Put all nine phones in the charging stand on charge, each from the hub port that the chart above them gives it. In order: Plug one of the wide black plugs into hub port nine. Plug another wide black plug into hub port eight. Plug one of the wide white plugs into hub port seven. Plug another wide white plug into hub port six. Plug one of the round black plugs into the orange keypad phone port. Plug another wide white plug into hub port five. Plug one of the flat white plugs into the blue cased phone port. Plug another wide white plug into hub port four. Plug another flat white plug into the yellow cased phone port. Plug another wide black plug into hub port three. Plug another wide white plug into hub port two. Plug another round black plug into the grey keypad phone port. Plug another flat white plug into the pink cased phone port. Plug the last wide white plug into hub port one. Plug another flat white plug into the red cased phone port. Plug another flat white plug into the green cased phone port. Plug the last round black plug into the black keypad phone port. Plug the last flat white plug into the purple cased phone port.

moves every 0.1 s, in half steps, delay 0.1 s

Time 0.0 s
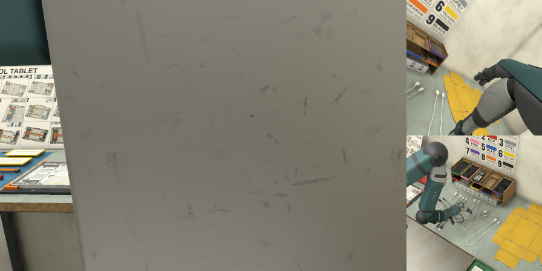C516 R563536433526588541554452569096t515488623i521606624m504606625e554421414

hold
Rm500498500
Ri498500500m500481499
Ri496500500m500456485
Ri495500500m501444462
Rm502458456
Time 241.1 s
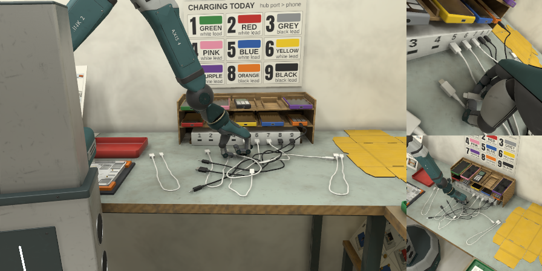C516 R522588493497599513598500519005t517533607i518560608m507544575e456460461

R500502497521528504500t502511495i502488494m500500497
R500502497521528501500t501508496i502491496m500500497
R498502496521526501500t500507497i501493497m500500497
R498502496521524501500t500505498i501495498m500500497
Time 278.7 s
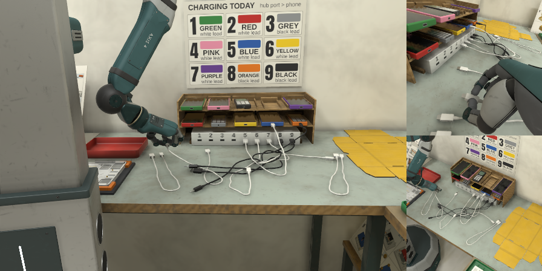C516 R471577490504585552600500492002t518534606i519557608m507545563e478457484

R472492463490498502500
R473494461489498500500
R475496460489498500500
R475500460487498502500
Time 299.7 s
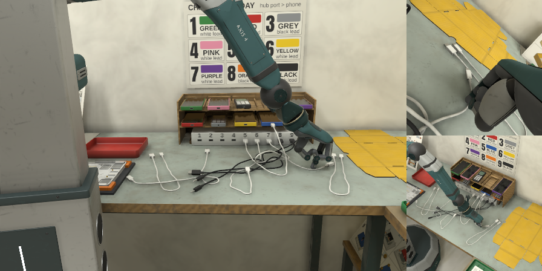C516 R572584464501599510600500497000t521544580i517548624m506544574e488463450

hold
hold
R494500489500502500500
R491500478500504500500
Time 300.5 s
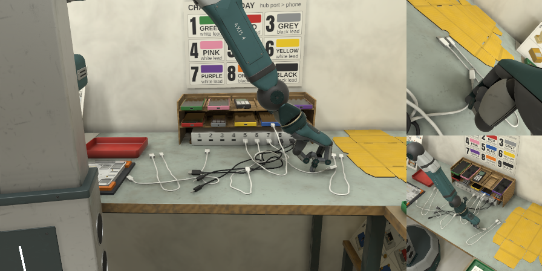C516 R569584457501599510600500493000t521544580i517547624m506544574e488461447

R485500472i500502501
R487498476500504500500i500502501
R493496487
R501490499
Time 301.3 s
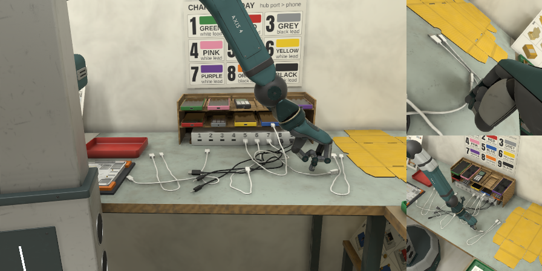C516 R568580454501599511600500491000t521544580i518548625m506544574e487457445

R534480532504500501500
R539484537506500500500
R545486540
R547486541507502498500
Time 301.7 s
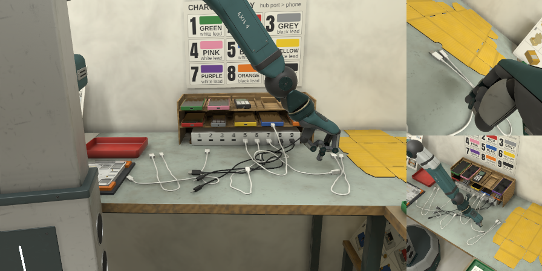C516 R576576461501599514600500490000t521544580i518548625m506544574e487458447

R541488538
R534488532504502498500
R519494518
R507498507
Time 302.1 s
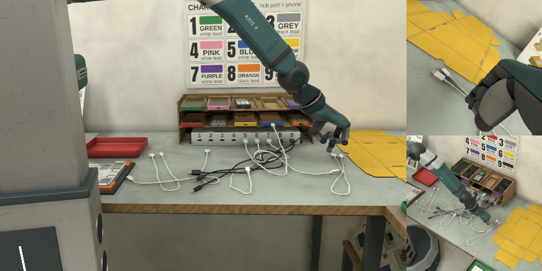C516 R584573468502599517599500489000t521544580i518548625m506544574e488464451

hold
hold
R517508516499496499500
R536520534497492500500
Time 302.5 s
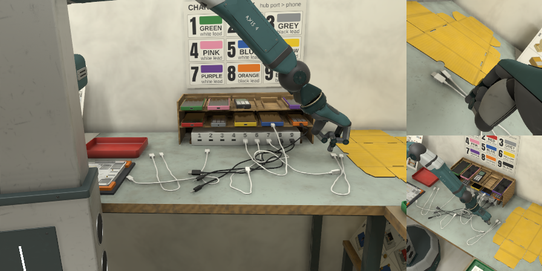C516 R585574469502598517599500489000t521544580i518548625m506544574e488465451

R550528547496490502500
R551532548496488499500
R534536534
R515538517499496499500
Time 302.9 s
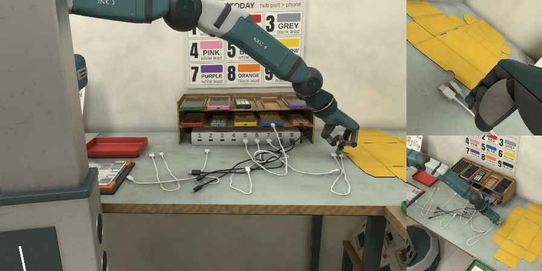C516 R595580478500599514600500498000t521544580i518548625m506544574e489484454

R500526508
R490510505
R482502502
R477502501i499500500
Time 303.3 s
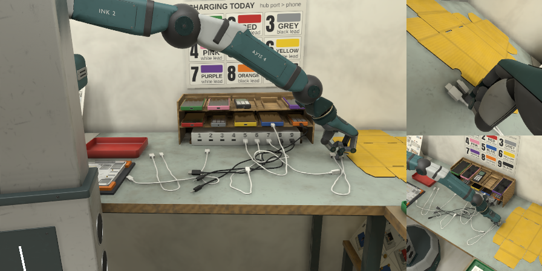C516 R594584479500599514600500499000t521544580i518548625m506544574e488493455

R476502502
R476500502500498500500
R480498501
R484494499
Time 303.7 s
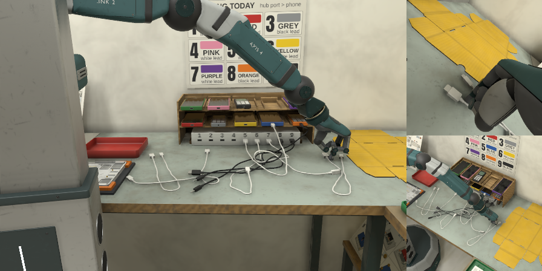C516 R589584480500599514600500499000t521544580i517548625m506544574e489483456

R492486500
R497478503
R489470506
R476466508500498500500
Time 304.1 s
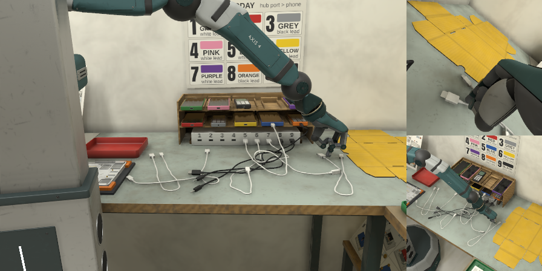C516 R588581480500599514600500499000t521544580i517548625m506544574e489478456

R466468510
R462476508499498501500
R475486506499498501500
hold
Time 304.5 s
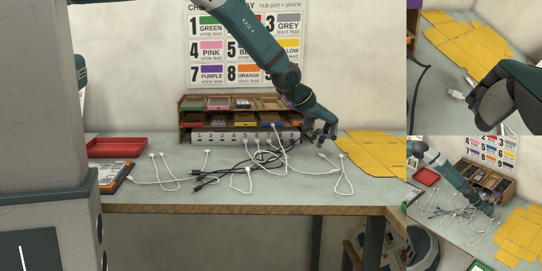C516 R580575482500599514600500501000t521544580i517548625m506544574e487466457

hold
hold
hold
Rt500501508i499509502
Rt498492529i497527504
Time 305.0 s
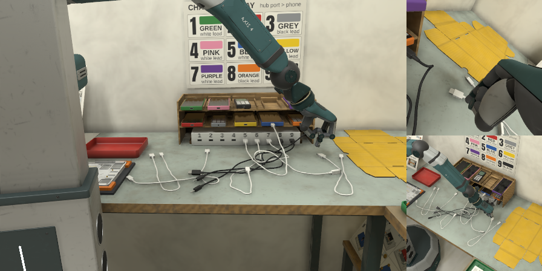C516 R580575482500599514600500502000t521544580i517548625m506544574e487464458

Rt496468543i498542503
Rt495449534i499549498
Rt497454516i500537495
Rt499470501
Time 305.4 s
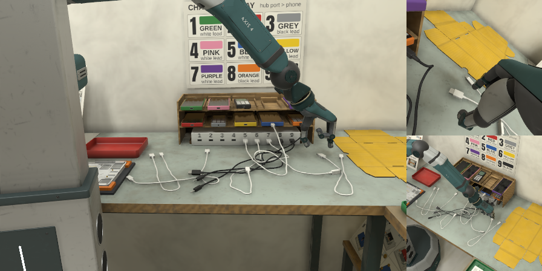C516 R580575482500599514600500502045t516508625i515593627m506544574e487464458

hold
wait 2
Rt499504501i500497501
Rt499515501i500487501
hold
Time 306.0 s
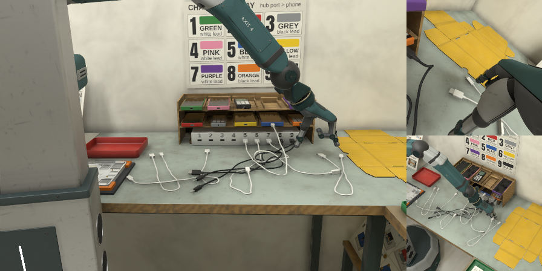C516 R580575482500599514600500502069t516489623i515603625m506544574e487464458

Rt500511498i500490497
Rt500508492i500491488
Rt501511485i501488482
Rt501510484i501490485
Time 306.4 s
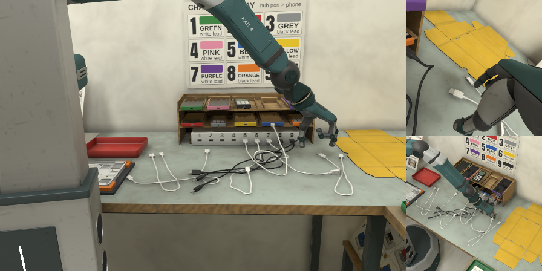C516 R580575482500599514600500502044t515506622i515586622m506544574e487464458

Rt501511489i501490493
Rt501512495i501490499
Ri502489500
Rt501509499i501495499
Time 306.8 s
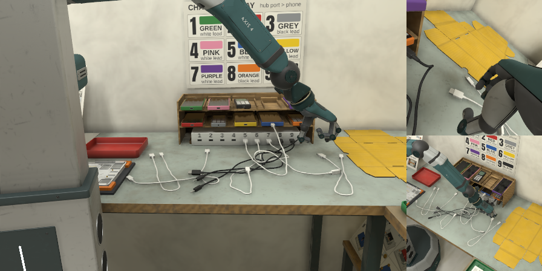C516 R580575482500599514600500502023t517520607i517572608m506544574e487464458

Rt500500499
Rt500501498i501495497m500500498
Rt500499500i500498500m500499500
Rt500502500m500500501
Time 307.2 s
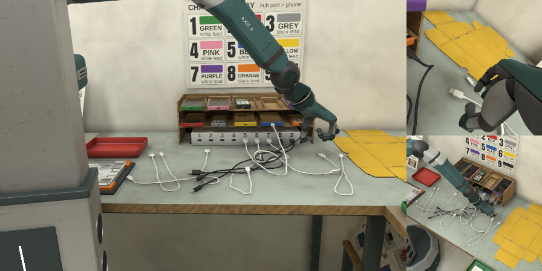C516 R580575482500599514600500502015t517526606i518566607m506544574e487464458

Rt500501500i500500501m500500501
Rt501508497i501492497m500501498
R501506501500500500500t500501500i500499500m500501500
R506516505t500500501i499502501m500500501
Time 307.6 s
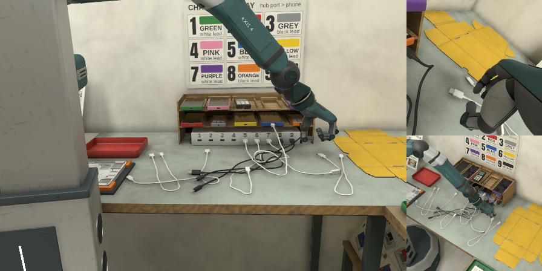C516 R580575482500599514600500502007t517530605i518561606m506544573e487464458

R506516505t500498502i499505502
hold
hold
hold
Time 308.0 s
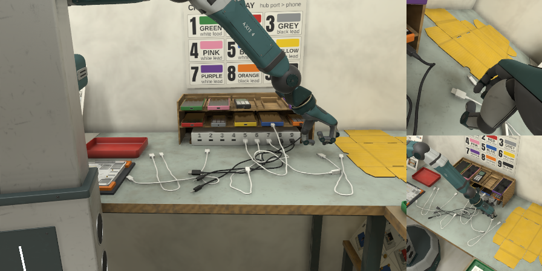C516 R581577483500599514600500502010t517529606i518565608m506544575e487468458

R510514507503502500500
R522530512503504500500
R525540515504504501500
R520542514504504498500
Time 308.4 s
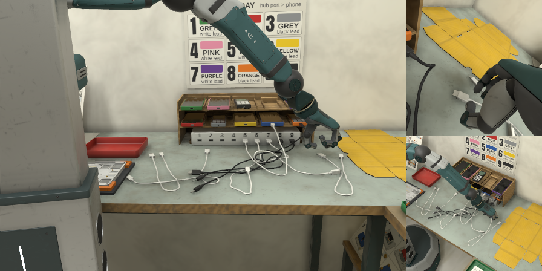C516 R584581484500599516600500500011t517529606i517565608m506543575e488473458

R510538510
R503530506
R500516500
R499506499500500500500
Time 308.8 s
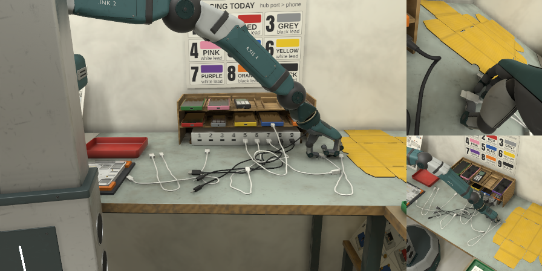C516 R586589486500598517600500499010t518529606i518565608m506543575e488484459

hold
hold
Rt500503499i500497499m500500499
Rt500509497i501492497m500500497
R500502500t501515494i502487494
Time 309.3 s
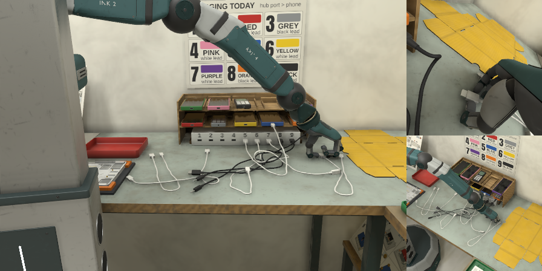C516 R586589486500598517600500499009t518530606i518564607m506543574e488485459

Rt501514494i502487494m500500497
Rt501509497i502491496m500500497
Rt500505498i501495498m500500497
R500502500506506500500t500503498i501496498m500500497
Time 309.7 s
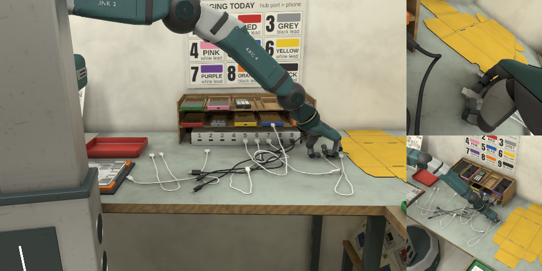C516 R586589486500598517600500499003t518534605i518562607m506544570e488485459

R500502500514516500500t500500499i500498499m500500497
R500502500518522498500m500500497
R500500500521524498500t500501500m500500497
R500502500521524498500t500502500i501497500m500500497
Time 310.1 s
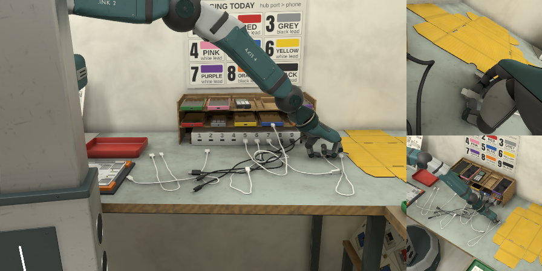C516 R586589487504596527599500486004t518534605i518561607m506544566e488484459

R501502501520522497500i500498500m500501498
R500502500521520495500t500501500i500499500m500501500
R499502501520520494500m500500502
R499504501520518494500m500500503
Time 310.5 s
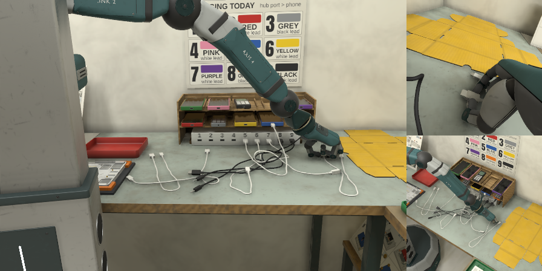C516 R587588487513591540595500470005t518533606i518561607m506544564e488483458

R500504500520518494500t500501500m500500503
R500504500520516494500m500500503
R500504503520516491500
R500504503515512492500
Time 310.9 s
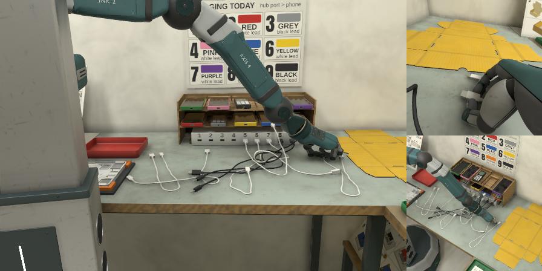C516 R587588488522584549591500459005t518533606i518561607m506544568e488483458

hold
hold
hold
Rt500502500i500498500m500500501
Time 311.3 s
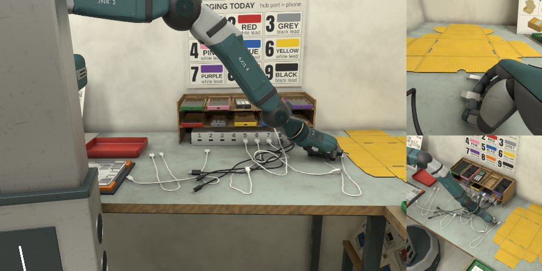C516 R587588488527580554589500455005t518533606i518561607m506544569e488483458

R500502500t500508497i501492497
Rt501515493i502486493m500500499
Rt502519489i504482489m500500497
hold
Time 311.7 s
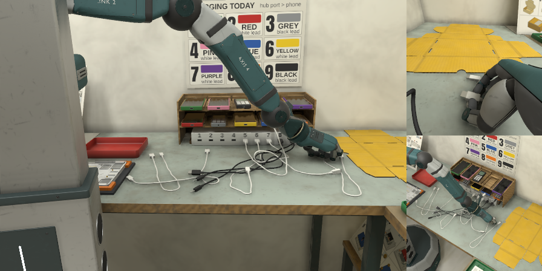C516 R588588488527580554589500455004t518534606i518561607m506544569e488483458

Rt502520488m500500497
Ri504482489m500500497
hold
Rm500501498
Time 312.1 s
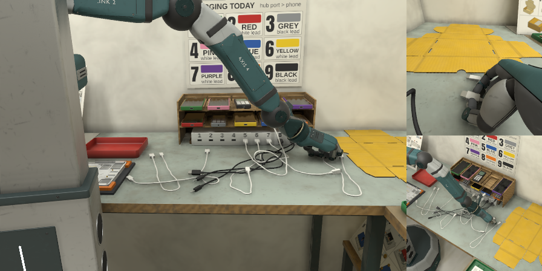C516 R588588488527580554589500455004t518534606i518561607m506544565e488483458

hold
hold
R497482494
R497462486500502500500
R497448480500502500500
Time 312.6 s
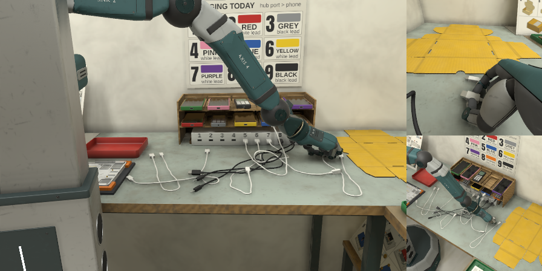C516 R587586487528580553589500454004t518534606i518561607m506545563e488481458

R494446480499502501500t501516490i503485491m500500499
R494442478499502501500t500512493i502488494m500501498
R491442475499502501500t500508496i501491496
R485438472499502501500t500509495i500490495
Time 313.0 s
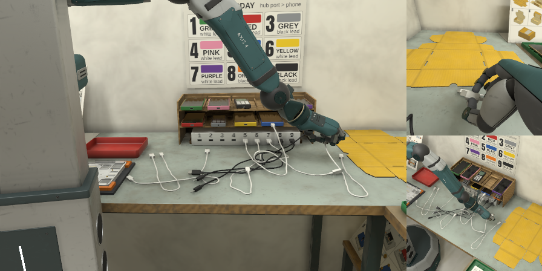C516 R586574482528580552588500453004t518535606i519561608m506546562e488469456

R481436471497502503500t501511494i502488494m500499501
R471436473t501514492i502486492
R457440476496500502500t502516491i503485491
R436450484t502517490i504483490
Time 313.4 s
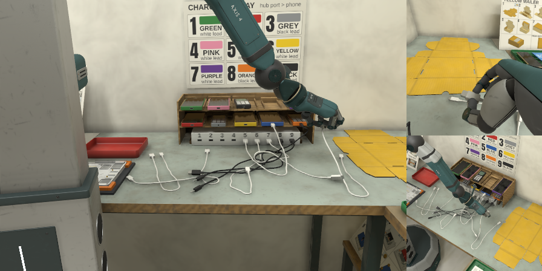C516 R580560476529581551587500451004t518534606i518561608m506545562e485453453

R422464492499498501500t502519488i504481488
R414476501497496503500
R407484509497494503500
R404496517499494501500
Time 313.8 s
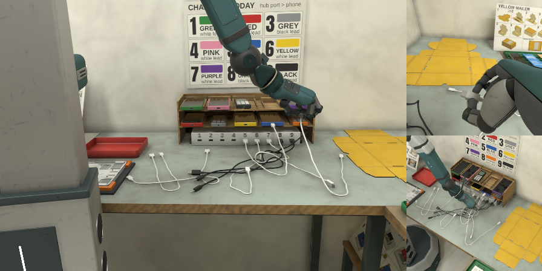C516 R566553474527582550588499452004t518534606i518561608m506545563e478438452

R406506524500492500500
R410520531499490501500
R416532537500490503500
R421540543501488501500t502518489i503483489
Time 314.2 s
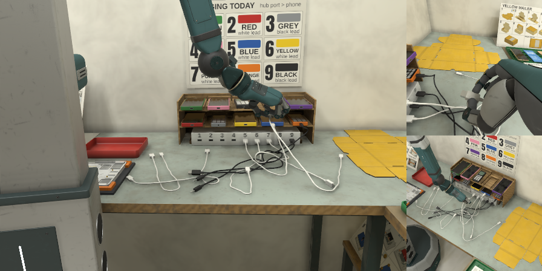C516 R543555479524583551591499458004t518534606i519561608m506545563e473431455

R424544549500486500500t502514492i502486492m500501499
R431548553500486500500t501510495i501490495
R442552558501486501500t501509495i502491495
R458560565501484501500
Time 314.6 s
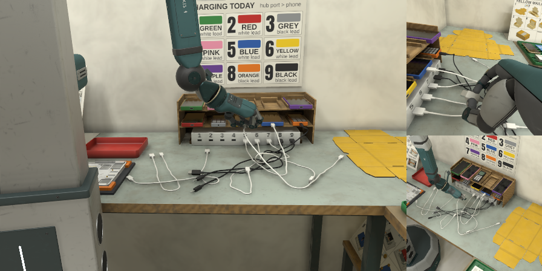C516 R528565489519583553595500467004t518534606i518561608m506546562e474436462

R474564572500484500500
R488564574500484500500
R495558569500486500500t501511494i502489494m500499501
R499546557500490500500t501513493i502488493
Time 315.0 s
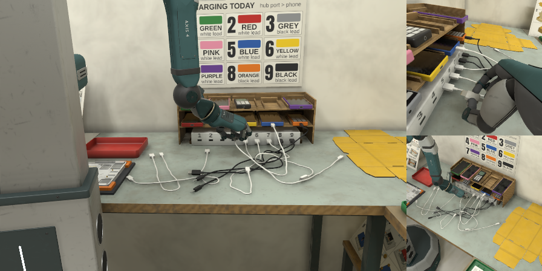C516 R523579504512583555598500479004t518534606i518561608m506546562e477448473

R501532542500492500500t501515492i502486492
R501516523t502517490i503484490
R500504508t501516491i503485491
Rt501513494i503488494m500501499
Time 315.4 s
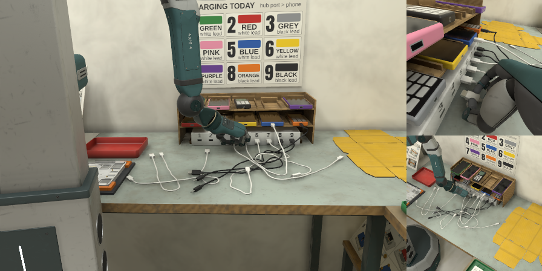C516 R523585512509583555599500484004t518534606i518561608m506545563e477456478

Rt500509496i501491496
hold
Ri499491495
hold
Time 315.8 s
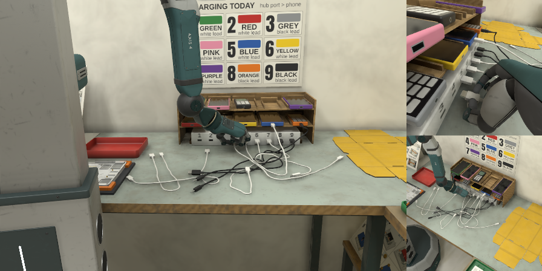C516 R523584512509583555599500484004t517534607i519561608m506546562e477456478

hold
R499500501499498499500
R499500507494494497500
R499502510494492497500
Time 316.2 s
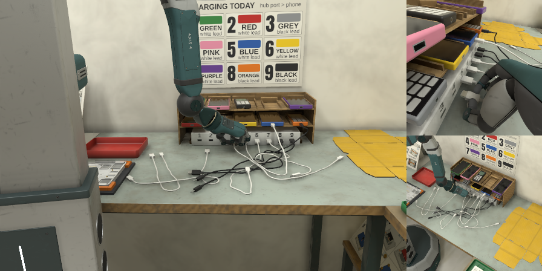C516 R523584512509583555599499485004t517534607i518561608m506546562e477456478

R499502510496494499500
R499500510499496499500
R502498510
R502500510500498500500
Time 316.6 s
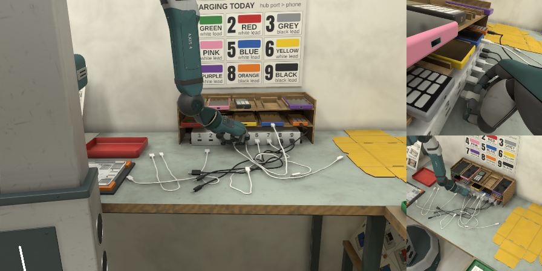C516 R523585514508585553599498489004t517534607i518561608m506546562e477456479

R500500511t502511494i502489494m500499501
R500500511499498499500t502513493i503488493
R499500516499496499500t502515491i503486492
R501500517t502517490i503484491
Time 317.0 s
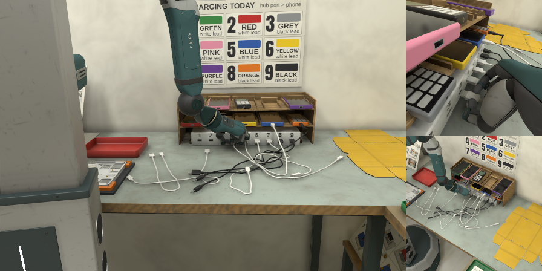C516 R523585514508585553599498489004t518534607i519561608m506545562e477456480

Rt502519488i503482489
Rt502520487i503481488
hold
hold
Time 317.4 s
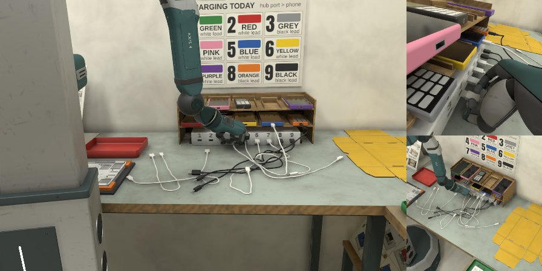C516 R523584514508585553599498489004t518534607i518561608m506545563e477456480

R500502511
R500502506499498499500
R500502500499500499500
R498502493499500501500
R498502493499500501500
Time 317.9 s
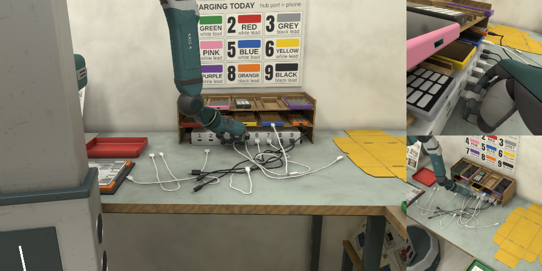C516 R523584514508584553599497489004t518534606i519561608m506545563e477456480

Rt502518490i503483490
Rt502514492i502487492m500501499
Rt501509495i501491495
hold
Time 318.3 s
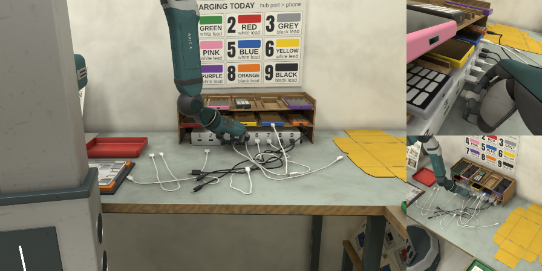C516 R523585513508585552599497489004t518534607i518561608m506545562e477456479

R500498503499498499500
R502496504497494494500m500499501
R502496507497494494500
R500500508497496497500
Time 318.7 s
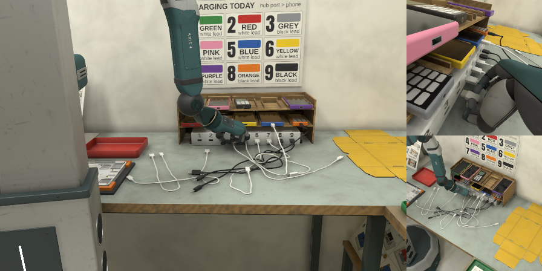C516 R523584514509585551599495491004t518534607i518561608m506546562e477456479

R500500508
R500500511500498500500t501511494i502490494
R502500516t501513493i502488493
R502502516500498500500t501515491i503486492
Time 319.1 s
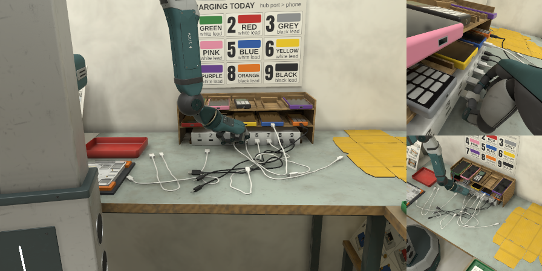C516 R523584514509586551600494493004t518534606i518561608m506545563e477456480

R499502510t502517490i504484491
Rt503519489i504482490
R500502506t503520488i504481489
Ri504481488
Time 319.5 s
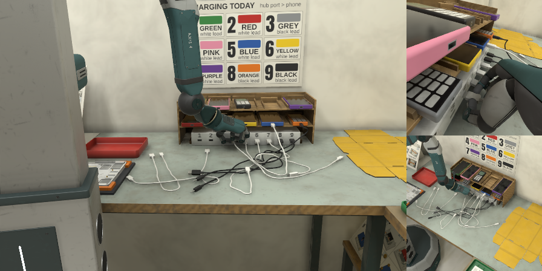C516 R523584516508586551600494494004t517534606i518561608m506545563e476456481

hold
R500502506
R500502508500498500500
R502504513
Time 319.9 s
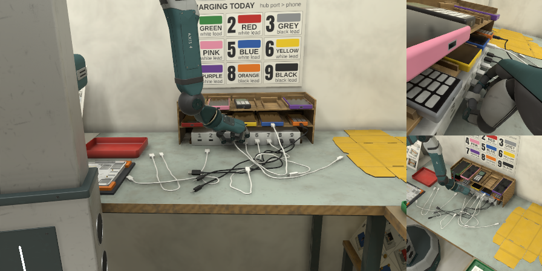C516 R523584516508586551600494494004t518534606i519561608m506545563e476456481

R500504514
R502502516499498501500
R502504516
R503504514500498500500
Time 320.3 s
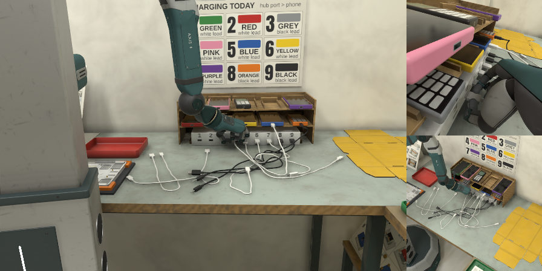C516 R523584517508586551600494494003t516535606i519561608m506545563e476456481

hold
R502504507
R500504503
hold
